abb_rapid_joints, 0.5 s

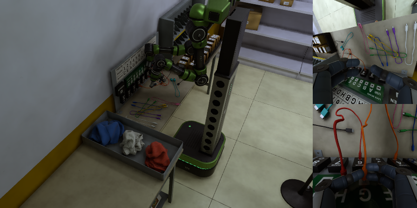R joints -34 22 74 -37 -107 -70, 541 17 187, 8 6 -99, -13 99 5, 3, tips 0 -10 126, 12 11 130, -12 9 131. L joints 38 -17 143 -1 -108 -138, 299 322 314, 10 -46 -88, 25 87 -43, 22, tips 0 20 129, 12 -19 130, -12 -19 131. Torso joints 760. Base. Camera -429 1687 1490, 35 -66 -67, -88 -48 1
T_ROB_R: MoveAbsJ [-34.1,22.4,74.5,-36.6,-107.4,-69.6], vmax, fine, tool0;
T_ROB_R: g_MoveTo 2.6;
T_ROB_R: Set_thumb [0.0,-10.0,126.1];
T_ROB_R: Set_index [11.5,10.6,130.0];
T_ROB_R: Set_middle [-11.5,8.9,130.6];
T_ROB_L: MoveAbsJ [38.5,-16.7,142.5,-0.8,-107.7,-137.6], vmax, fine, tool0;
T_ROB_L: g_MoveTo 21.9;
T_ROB_L: Set_thumb [0.0,20.1,129.3];
T_ROB_L: Set_index [11.5,-18.7,130.3];
T_ROB_L: Set_middle [-11.5,-19.1,130.6];
Set_torso [759.7];
Set_base [0.0,0.0,0.0];

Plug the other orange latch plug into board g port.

T_ROB_R: MoveAbsJ [-33.2,24.6,70.9,-36.5,-105.9,-69.6], vmax, fine, tool0;
T_ROB_R: g_MoveTo 0.0;
T_ROB_R: Set_thumb [0.0,-2.0,121.6];
T_ROB_R: Set_index [11.5,2.1,124.9];
T_ROB_R: Set_middle [-11.5,0.4,124.8];
T_ROB_L: MoveAbsJ [38.2,-16.5,142.3,-1.0,-107.8,-137.4], vmax, fine, tool0;
T_ROB_L: g_MoveTo 22.2;
T_ROB_L: Set_thumb [0.0,20.0,129.6];
T_ROB_L: Set_index [11.5,-19.0,130.4];
T_ROB_L: Set_middle [-11.5,-19.3,131.1];
Set_base [0.1,0.0,0.0];
